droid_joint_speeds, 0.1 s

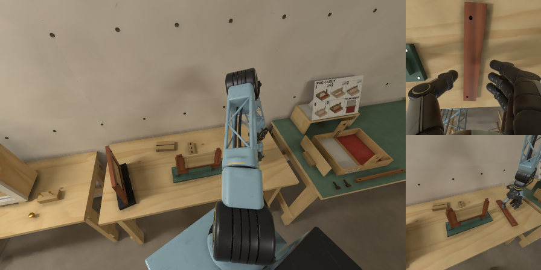R joints 41 74 -21 89 51 27 27, 439 -564 86, 0 1 -100, -51 -86 0, 67, tips 0 -47 176, 30 44 178, 0 44 178, -30 44 178. Torso joints 849. Camera 4 156 1178, 54 -39 -74, -59 -81 0

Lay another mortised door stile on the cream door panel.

[0.03, 0.04, 0.02, -0.03, 0.00, -0.02, -0.01, 0.56, 0.000, 0.000, 0.000, 0.000, 0.000, 0.000, 0.000, 0.000, 0.000, 0.000, 0.000, 0.000, 0.001]
